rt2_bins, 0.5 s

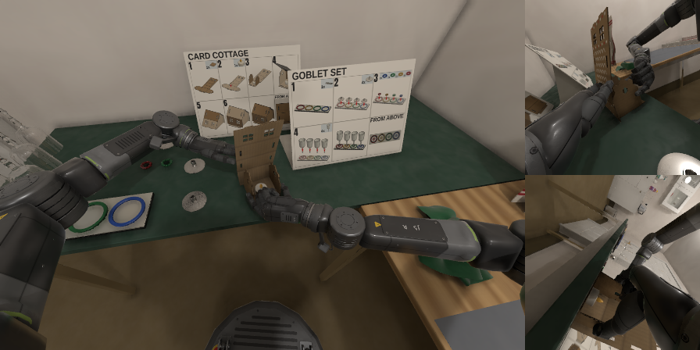R 461 16 47, 89 41 -21, -42 91 0, 60, tips 19 -6 123, 15 95 126, 6 43 73, -10 41 65, -21 40 59. L 524 140 39, -37 -39 -84, -13 92 -37, 30, tips 56 -103 75, 26 -143 97, 4 -153 102, -18 -144 98, -40 -122 87. Base. Head 3 40. Camera 163 5 473, 64 4 -77, 5 -100 -1

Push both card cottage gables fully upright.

0 128 128 128 128 128 128 100 128 128 128 128 125 130 128 128 128 128 128 128 128 128 128 128 128 128 128 128 128 176 128 128 128 128 128 128 128 128 128 128 128 128 128 128 128 128 128 128 128 128
